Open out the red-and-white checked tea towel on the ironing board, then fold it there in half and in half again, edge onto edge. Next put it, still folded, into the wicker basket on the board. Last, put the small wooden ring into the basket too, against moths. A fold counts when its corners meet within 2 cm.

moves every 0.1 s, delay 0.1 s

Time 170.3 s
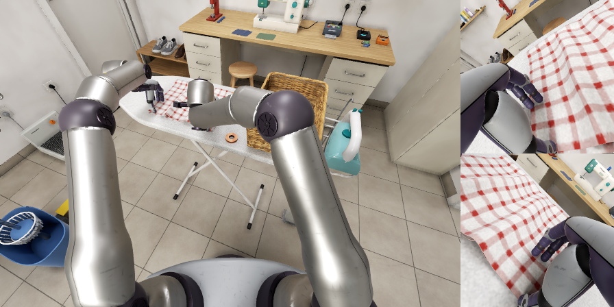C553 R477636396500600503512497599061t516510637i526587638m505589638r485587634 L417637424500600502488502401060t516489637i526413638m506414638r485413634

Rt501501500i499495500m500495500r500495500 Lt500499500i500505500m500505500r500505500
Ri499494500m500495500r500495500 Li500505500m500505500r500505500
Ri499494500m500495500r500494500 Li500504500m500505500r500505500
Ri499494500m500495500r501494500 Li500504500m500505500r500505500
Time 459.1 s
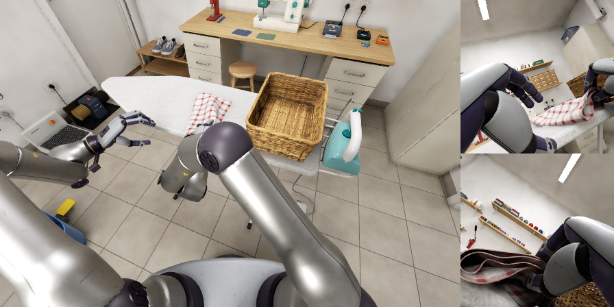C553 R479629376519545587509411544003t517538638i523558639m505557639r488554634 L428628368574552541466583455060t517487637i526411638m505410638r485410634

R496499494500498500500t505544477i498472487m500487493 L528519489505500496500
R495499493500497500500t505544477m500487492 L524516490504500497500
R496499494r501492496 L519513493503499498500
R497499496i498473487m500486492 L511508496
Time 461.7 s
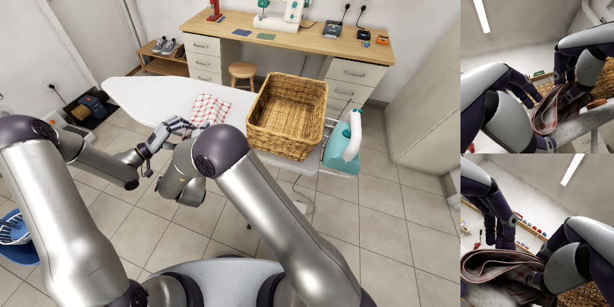C553 R476628373515545588507411545001t517540638i523557639m506557638r488554634 L459634374577544546472588462054t517483637i526413638m506413638r485412634

L499494500t500495500i499506500m500506500r500505500
L498494501t500496500i499506500m500506500r500505500
L498494502t500495500i499506500m500506500r500505500
L498494502t500495500i499506500m500506500r500505500
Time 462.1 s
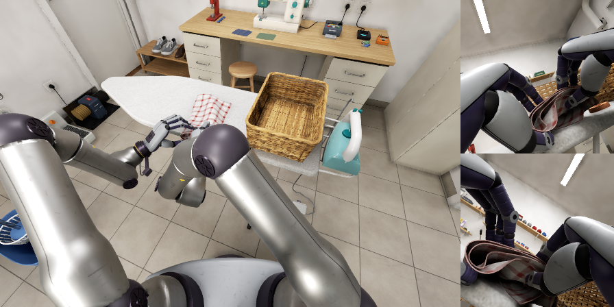C553 R476628373515545588508411545001t517540638i523557639m505557638r488554634 L458632374577544546472588462040t517477637i525420638m506421638r485418634

L497495502t500494500i499506500m500506500r500505500
L497496502t499494500i499506500m500506500r500505500
L497497501t499494500i499507500m500506500r500505500
L497498501t500494500i499507500m500506500r500505500
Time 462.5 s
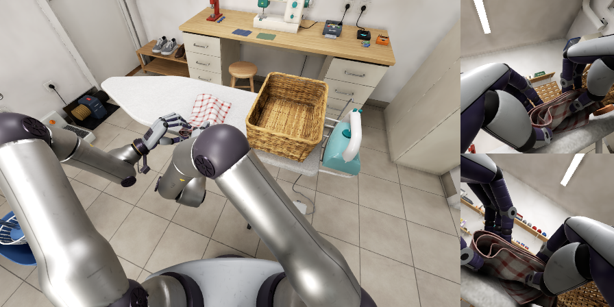C553 R476628373515545588508411545001t517540638i523557639m506557638r488554634 L457630375577544546472588462025t516470638i524428638m506429638r486425634

L498499501t500493500i499507500m500506500r500505500
Lt500493499i499507499m500506499r500505500
Lt500493499i499507499m500506499r500505500
Lt500493499i499507499m500505500r500505500
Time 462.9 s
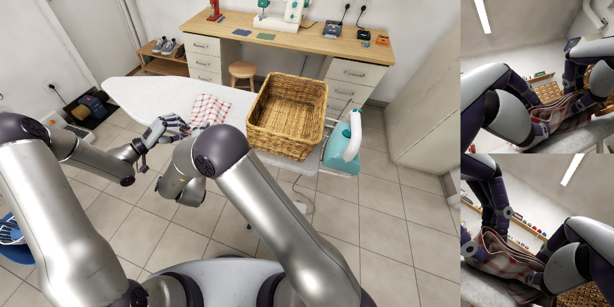C553 R476628373515545588507411545001t517540638i523557639m505557638r488554634 L456630375577544546472588462011t516463637i524436638m505436638r487431634

L500500500m500505500r500505500
Lt500498500i499507500m500505500r500505500
Lt500498499i499507499m500506499r500505500
Li499509498m500507499r500505500
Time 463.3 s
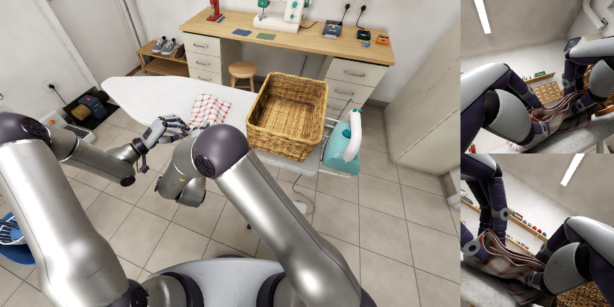C553 R476628373516545588507411545001t517540638i523557639m506557638r488554634 L456630375577544546472588462009t516464638i523440639m505440639r487438634

Li499508498m500507499r500505500
Li500504499m500507499r500505500
Lt501490498i500506498m500502499r501507500
Lt503473491i499515494m500506496
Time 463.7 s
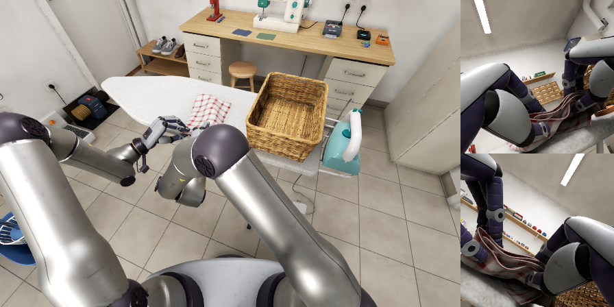C553 R476628373516545588507411545001t517540638i523557639m505557638r488554634 L456630375577544546472588462004t516464638i523443639m506445639r488444634

Lt505460482i498523489m500511493
Lt505457478i498527487m500513492
hold
Lm500514492
Lt506457478
Li498527486
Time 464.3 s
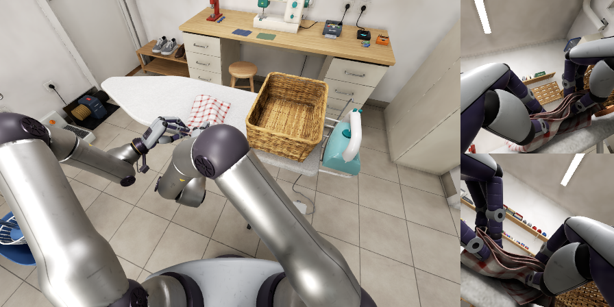C553 R476628373516545588507411545001t517540638i523557639m506557638r488554634 L456630375577544546472588462000t517461637i523444639m505444639r488446634

hold
hold
Lm500515492
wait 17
Rr500494497
Rt504533485i498482492m500492495r500499498
Rt501512495i500498498m500503498r499508500
Rt500496499i501510500m500510499r499509499
Rt500493500i501514501m500510500r499509499
Rt499491500i501511498m500509500r499509500
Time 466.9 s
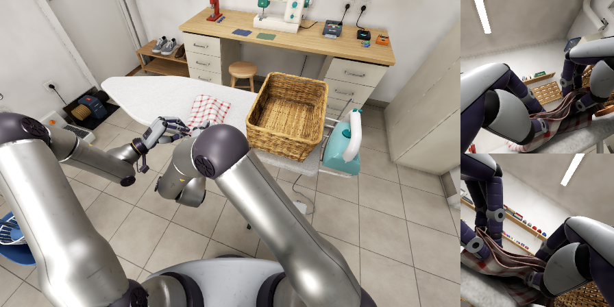C553 R476628373516545588507411545007t517540636i523563639m506564637r487563633 L456630375577544546472588462000t516461637i523444638m505444639r488446635

Rt499496500i500503498m500503500r499506500
Ri500499499
Rt500501500
hold
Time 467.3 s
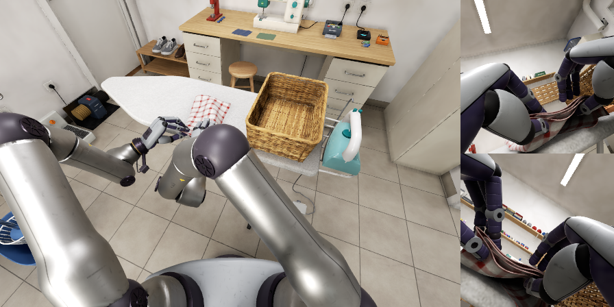C553 R476628373515545588508411545019t516534637i524569638m505569637r487570633 L456630375577544546472588462000t516461637i523444638m506444639r488446635

Ri500499500
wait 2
L497500501
L493499502
L491499502
L491500502
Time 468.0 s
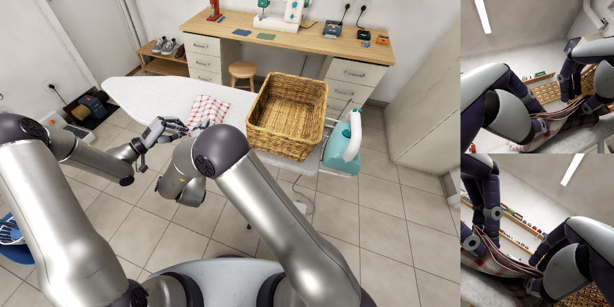C553 R476628373515545588507411545018t516534637i524569638m506569637r487570633 L454629376577544546472588462000t516461637i523444638m506444639r488446635

L492500503
L492499503
L492499502
L492500502
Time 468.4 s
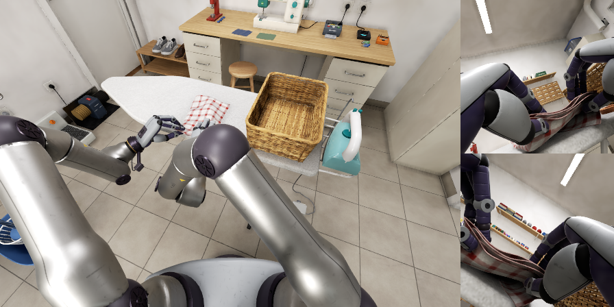C553 R476628373515545588507411545018t516534637i524569638m505569637r487570633 L451629377577544546472588462000t516461637i523444638m505444639r488446635

L495500501
hold
hold
hold
R503501500 L497500501
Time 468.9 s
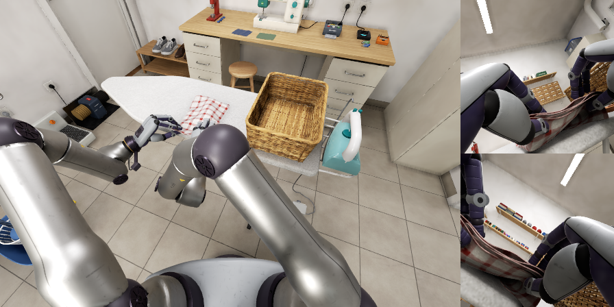C553 R476628373515545588508411545018t516534637i524569638m506569637r487570633 L449629377577544546472588462000t516461637i523444638m505444639r488446635

R505501500 L495500502
R506500501 L494500503
R506500501 L494500503
R507500501 L493500502
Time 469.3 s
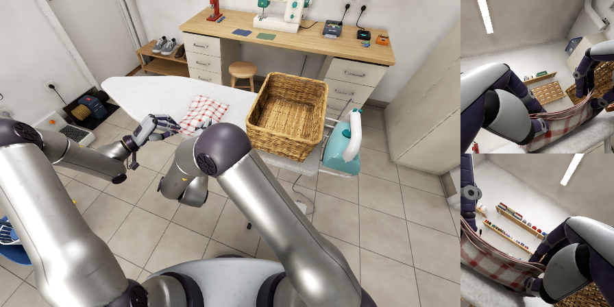C553 R479629373515545588508411545018t517534637i524568638m505569637r487570633 L447629378577544546472588462000t516461637i523444638m506444639r488446635

R506500501 L494500502
R504500501 L496500502
hold
hold
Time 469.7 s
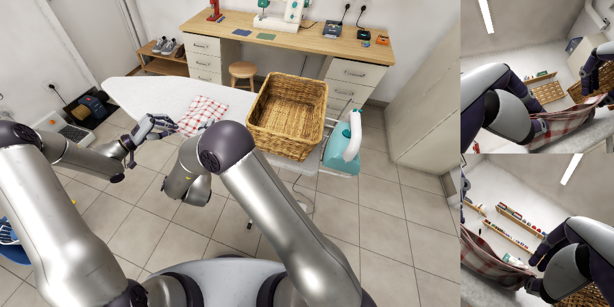C553 R481629373515545588507411545018t517534637i524568638m505569637r487570633 L445629379577544546472588462000t516461637i523444638m505444639r488446635

hold
R498503500
R497505501
R496505501
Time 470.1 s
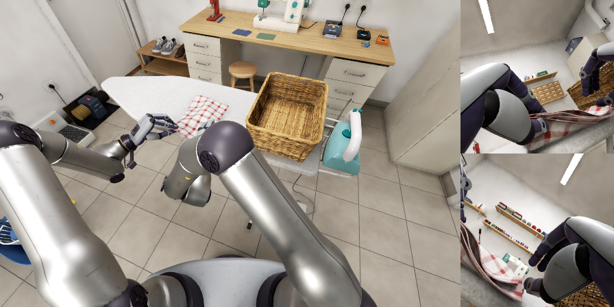C553 R480630374516545588507411545018t517534637i524568638m505569637r487570633 L445629379577544546472588462000t516461637i523444638m505444639r488446635

R495504501
R493504501500499500500
R492502502
R491500502
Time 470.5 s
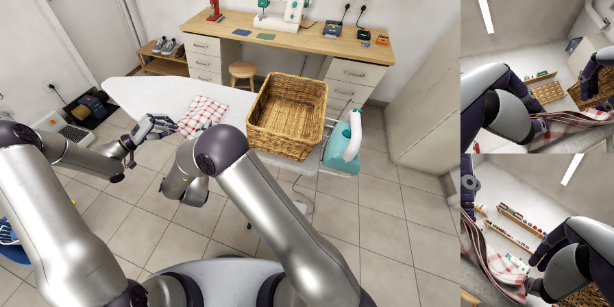C553 R477631374515545588507411545018t516534637i524568638m505569637r487570633 L445629379577544546472588462000t516461637i523444638m506444639r488446635

R492499502
R493499502
R495498501
R497498500
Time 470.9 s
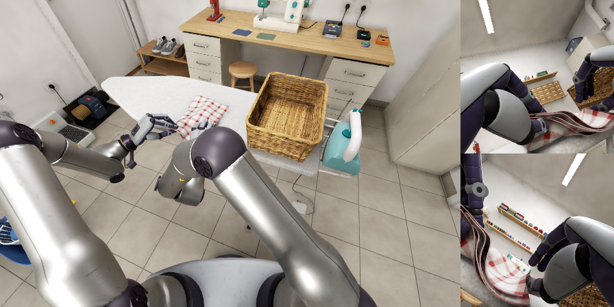C553 R474631375515545588507411545018t516534637i524568638m506569637r487570633 L445629379577544546472588462000t516461637i523444638m506444639r488446635

R499499500
hold
hold
R498501499499500497500
R497502498499500493500
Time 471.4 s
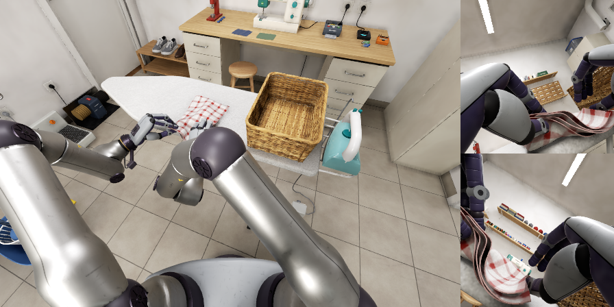C553 R474630375515545588507411545018t516534637i524568638m505569637r487570633 L445629379577544546472588462000t516461637i523444638m505444639r488446635

R496502496499500491500
R495502496498500490500
R494502496498500489500
R495503496498500489500
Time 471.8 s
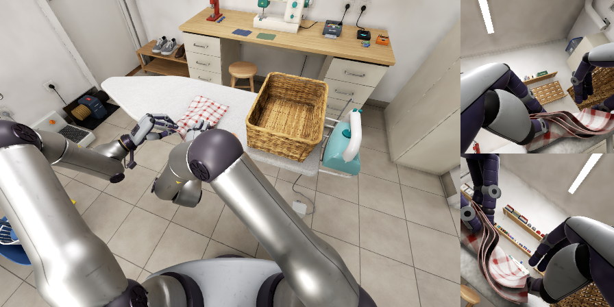C553 R472631373522545587494412547018t516535636i524568638m505569637r487570633 L445629379577544546472588462000t516461637i523444638m506444639r488446635

R495504496498500489500
R495504497498500489500
R495503497498500489500
R495503497498500489500
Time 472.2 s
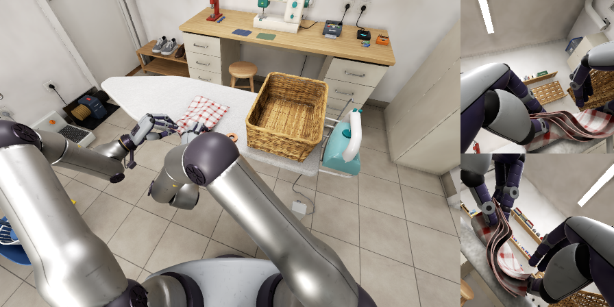C553 R470633372529543585480416550018t516535637i524568638m506569637r487570633 L445629379577544546472588462000t516461637i523444638m505444639r488446635

R494503497498500489500
R494504498498500489500
R494505498499500489500
R494505499499500489500
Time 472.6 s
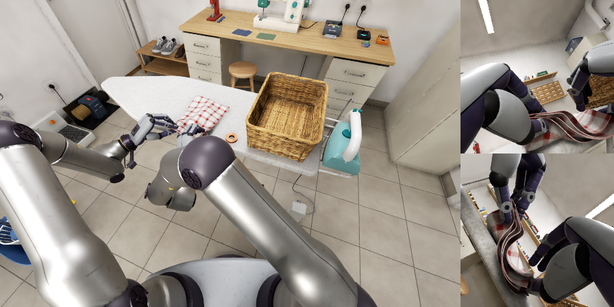C553 R468634371536540584466422552018t516535637i524568638m506569637r487570633 L445629379577544546472588462000t516461637i523444638m505444639r488446635

R495504499498500491500
R496503500498500493500
R497501500499500496500
R499500500500499498500
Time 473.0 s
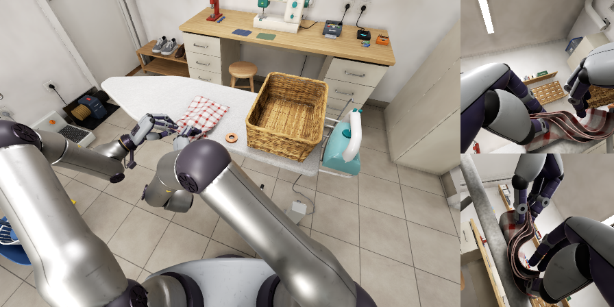C553 R466636370541537583457428554018t516535637i524568638m506569637r487570633 L445629379577544546472588462000t516461637i523444638m505444639r488446635

R500500500
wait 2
Rt500501500i500499500m500499500
Rt500504500i500496500m500496500r500496501
hold
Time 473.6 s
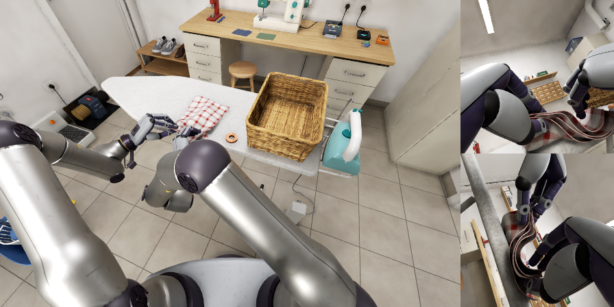C553 R466636370541536584455428553017t516535637i524568638m505569637r487570633 L445629379577544546472588462000t516461637i523444638m506444639r488446635

Rt500504500i500496500m500496500r500496500
Rt500504500i500496500m500496500r501494500
Ri500496500m500496500
Rt500504500i500495500m500496500r500495500
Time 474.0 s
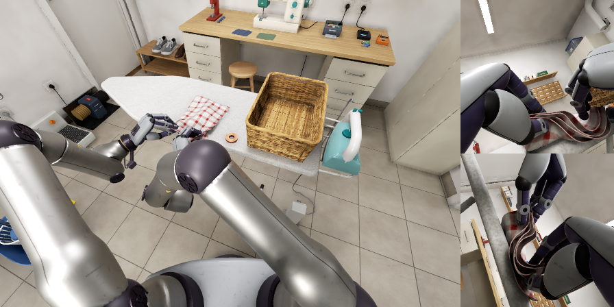C553 R466636370541536584455428553006t516540637i523562638m506563637r487563634 L445629379577544546472588462000t516461637i523444638m505444639r488446635

Rt500504500i500495500m500496500r501494500
Rt500504500i500495500m500496500r501494500
Rt500505500i499494500m500495500r501494500
Rt500503500i499493499m500494500
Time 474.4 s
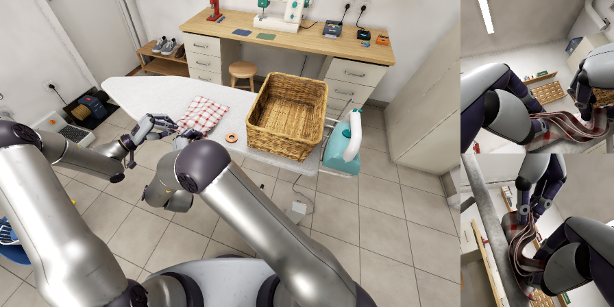C553 R466636370541536584455428553002t516541638i523559639m506560638r488556634 L445629379577544546472588462000t516461637i523444638m505444639r488446635

Rt500502499m500493499
Rt501510497i499494498m500496498
Rt502527490i499486494m500493495
Rt505541482i498477490m500489493
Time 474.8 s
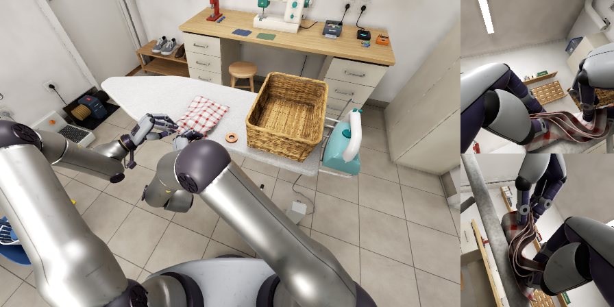C553 R466636370541536584455428553000t516541638i523557639m505558639r488553634 L445629379577544546472588462000t516461637i523444638m505444639r488446635

Rt506546476i498473486m500485491
hold
hold
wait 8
R500498500500500504500
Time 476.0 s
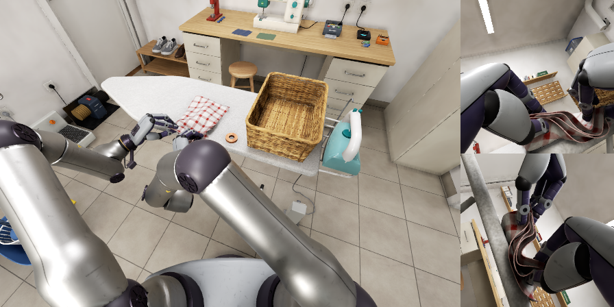C553 R466636370541536584455428553000t516543638i523558639m506559639r488553634 L445629379577544546472588462000t516461637i523444638m505444639r488446635

R501495500501501507500
R501492500502501509500
R501491500502500511500
R502491500501500511500
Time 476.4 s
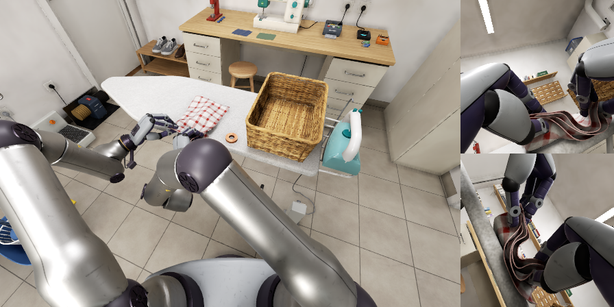C553 R466633370536540584466422552000t516543638i523558639m505559639r488553634 L445629379577544546472588462000t516461637i523444638m505444639r488446635

R502492500502500511500
R502492500502500511500
R502491500502500511500
R503491502501500511500
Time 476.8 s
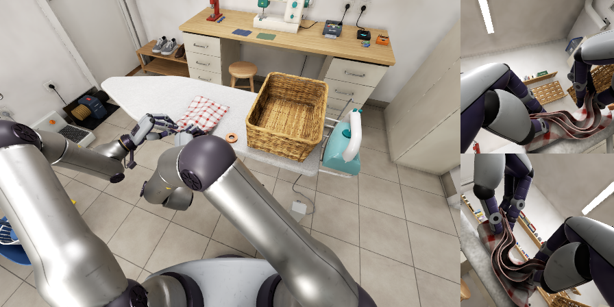C553 R467629370529543585479416550000t516543638i523558639m506559639r488553634 L445629379577544546472588462000t516461637i523444638m506444639r488446635

R504491503500500511500
R505491503500501512500
R504491503500501512500
R504491504500500511500
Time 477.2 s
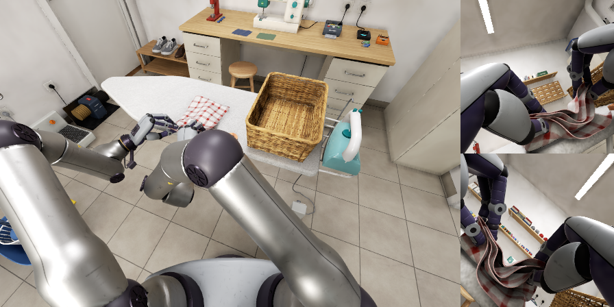C553 R468625372522547585495413549000t516543638i523558639m506559639r488553634 L445629379577544546472588462000t516461637i523444638m506444639r488446635

R505491503500500511500
R504493503500501509500
R503494502500501508500
R502496501
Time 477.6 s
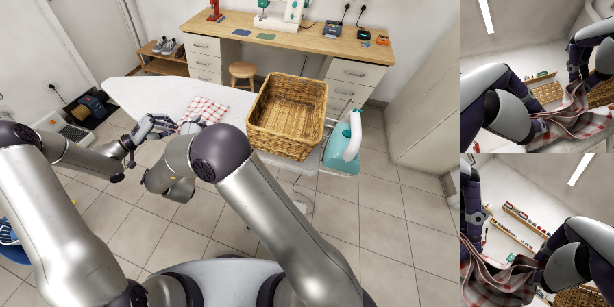C553 R470622373515550585507413549000t516543638i523557639m506559639r488553634 L445629379577544546472588462000t516461637i523444638m506444639r488446635

hold
hold
hold
R493500502 L493500502
R487500503500501500500 L487500505
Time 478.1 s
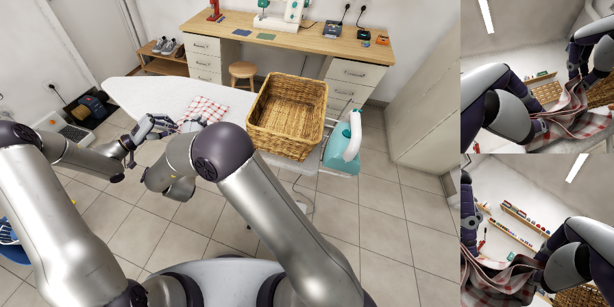C553 R470622373515550585508413549000t516543638i523557639m506559639r488553634 L445629379577544546472588462000t516461637i523444638m505444639r488446635

R484501503 L483501507
R484500504500501500500 L483501508
R483500504 L482501508
R484500503500501500500 L483501507
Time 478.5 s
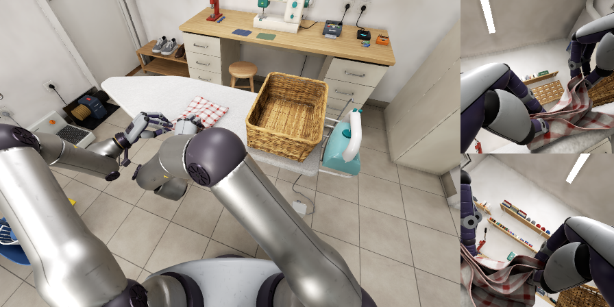C553 R463622375516550585509413549000t516543638i523557639m506559639r488553634 L438630382577544546472588462000t516461637i523444638m505444639r488446635

R485499503 L483501507
R486500503500501500500 L486501506
R492500502 L491501504
R497500501
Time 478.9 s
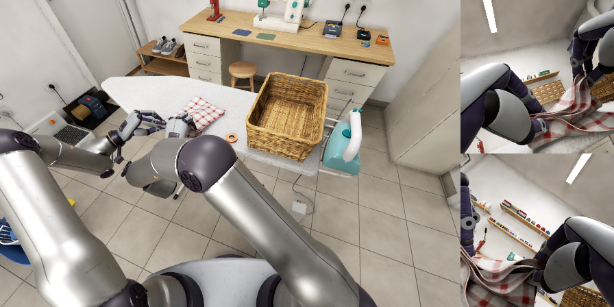C553 R457622376518550585510413549000t516543638i523557639m505559639r488553634 L431630385577544546472588462000t516461637i523444638m505444639r488446635

hold
hold
Lr500502499
Lt504466485i498519491m500508494r500496500
Lt501493496i501495499m500488499r498481502
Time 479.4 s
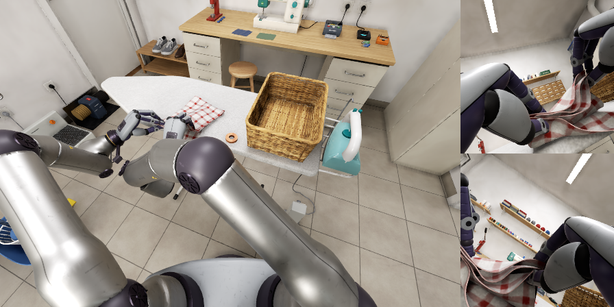C553 R456622376518550585510413549000t516543638i523557639m505559639r488553634 L431630385577544546472588462000t516461637i523444638m506444639r488445635

Lt500520500i503471500m500472500r497471500
Lt500530501i503466501m500470500r497470499
Lt500529501i502478499m500479499r498483498
Lt500513500i501490499r499492498
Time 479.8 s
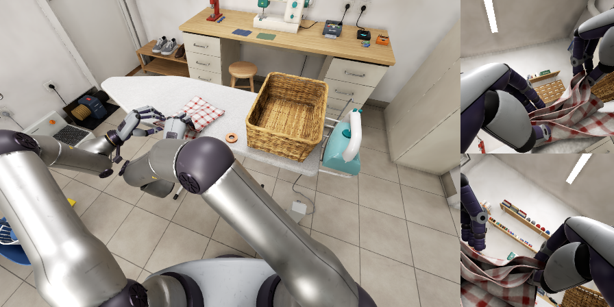C553 R456622376518550585510413549000t516543638i523557639m506559639r488553634 L431630385577544546472588462051t516481638i526414639m505414639r485413635

hold
Li500498500
Lt500499500
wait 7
L500501499
L500503499
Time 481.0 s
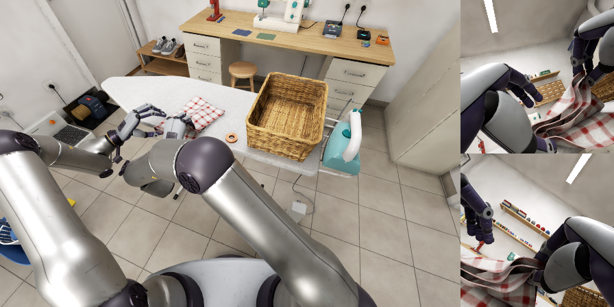C553 R456622376518550585510413549000t516543638i523557639m505559639r488553634 L431630385577544546472588462062t516488637i526409638m506409638r485409633

R503503499 L499504499
R507508499500501500500 L499505499
R509511498 L499505499
R509512498500501500500 L500505499
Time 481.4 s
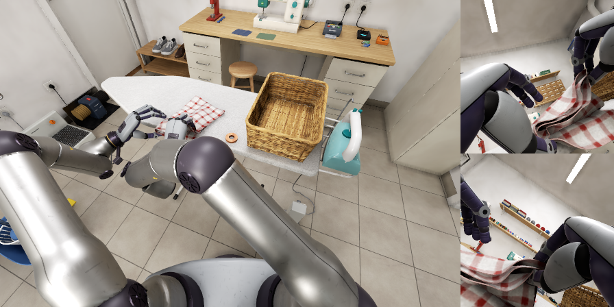C553 R458624376518550585510413549000t516543638i523557639m506559639r488553634 L431632384577544546472588462062t516488637i526409638m506409638r485409633

R508511498 L500504499
R506511498500502500500 L500504499
R505510497 L499504498
R505510497 L499505498
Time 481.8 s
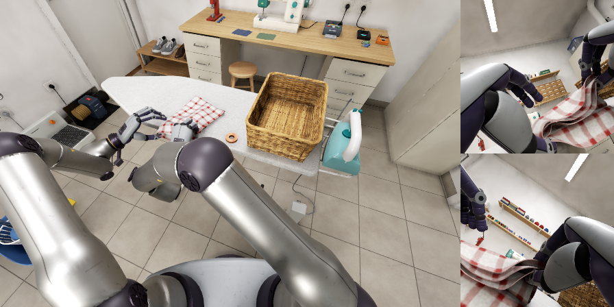C553 R461629375520550584511413549000t516543638i523558639m505559639r488553634 L430634384577544546472588462062t516488637i526409638m505409638r485409633

R505510498500501500500 L500505499
R504510498 L500505499
R502507498 L499503499
hold
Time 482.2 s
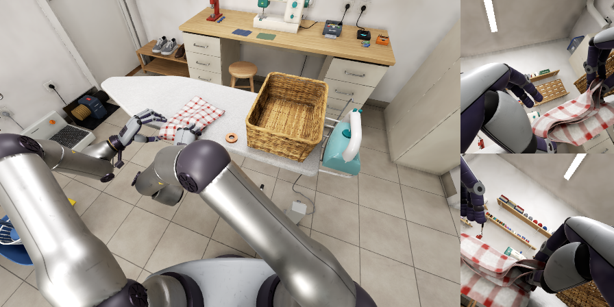C553 R463633374520550584511413549000t516543638i523558639m505559639r488553634 L430636383577544546472588462062t516488637i526409638m505409638r485409633

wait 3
Lt500502500i500498500m500498500r500498500
Lt500504500i500496500m500496500r500496500
hold
hold
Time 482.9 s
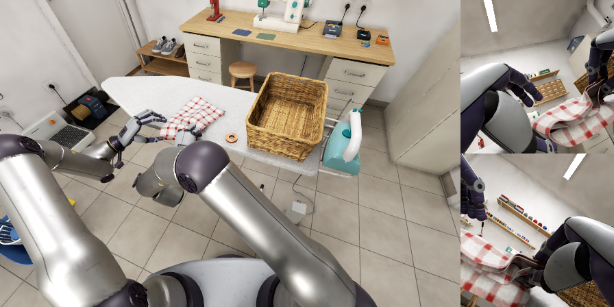C553 R463633374521550584511413549000t516543638i523558639m505559639r488553634 L430636383577544546472588462069t516491637i526406638m506406638r484405633

hold
L501502504
L502503508
L505504507
L508504503
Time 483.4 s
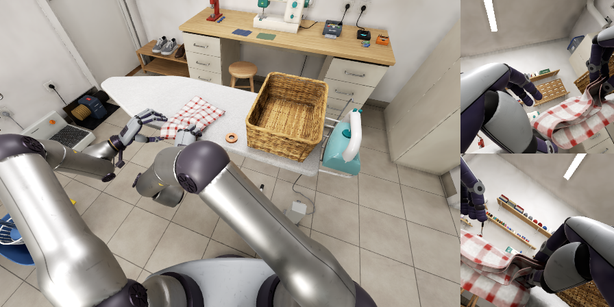C553 R463633374521550584511413549000t516543638i523558639m505559639r488553634 L431637385577544546472588462070t516491637i526406638m506406638r484405633

L510503501
L511501500
L510499499
L509497497
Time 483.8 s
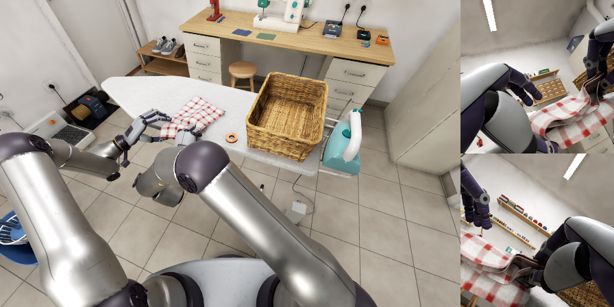C553 R463633374521550584511413549000t516543638i523558639m505559639r488553634 L435638386577544546472588462070t516491637i526406638m506406638r484405633

L507494497
L504492498
L501493499
hold
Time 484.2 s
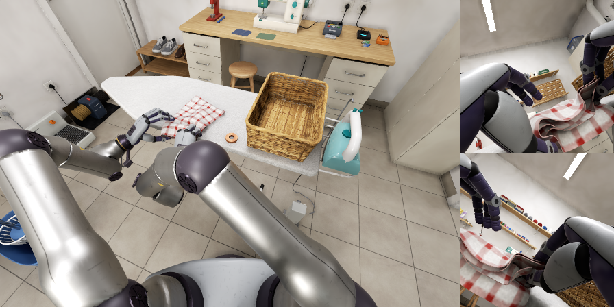C553 R463633374521550584511413549000t516543638i523558639m506559639r488553634 L437635385577544546472588462070t516492637i526406638m506406638r484405633

hold
hold
L499500500t500496500i500503500m500504500r500505500
L499499499m500505500
L499498499t500496500i500503500m500505500r500505500
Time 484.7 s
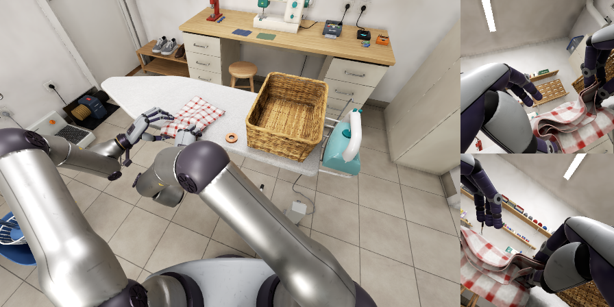C553 R463633374521550584511413549000t516543638i523558639m506559639r488553634 L437634384577544546472588462065t516489637i526408638m506409638r485409633

L499498499t500496500i500504500m500505500r500505500
L498499499i500504500m500505500r500505500
Lt500496500i500504500m500505500r500505500
L499499499t500496500i500505500m500505500r500505500
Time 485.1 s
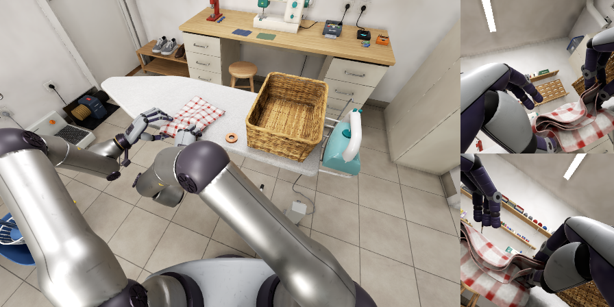C553 R463633374521550584511413549000t516543638i523558639m505559639r488553634 L437634384577544546472588462056t517485637i526412638m506415638r485414633

L499498499t500496500i500505500m500505500r500505500
Lt500496500i499506500m500505500r500505500
L499499499t500496500i499506500m500505500r500505500
L499498499t500495500i499507500m500505500r500504500
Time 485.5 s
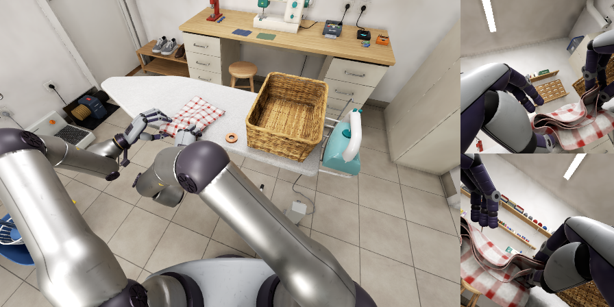C553 R463633374521550584511413549000t516543638i523558639m506559639r488553634 L436633384577544546472588462044t517480637i525419638m506421638r486421633

L499498499t500495500i499507500m500505500r500504500
L499499499t500494499i499507499m500505500r500504500
L498499499t500494499i499507499m500505500r500504500
Lt500495500i499506500m500505500r500504500
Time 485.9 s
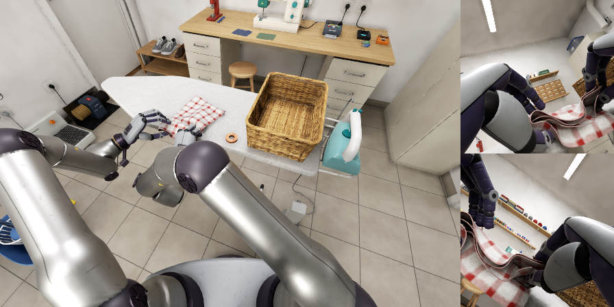C553 R463633374521550584511413549000t516543638i523558639m505559639r488553634 L436633383577544546472588462030t517474637i524428638m506428638r486426633

L499498499t500496500m500505500r500504500
L499498499t500496500i500504500m500505500r500504500
L499499499t500496500i499506500m500505500r500504500
Lt500496500m500505500r500504500
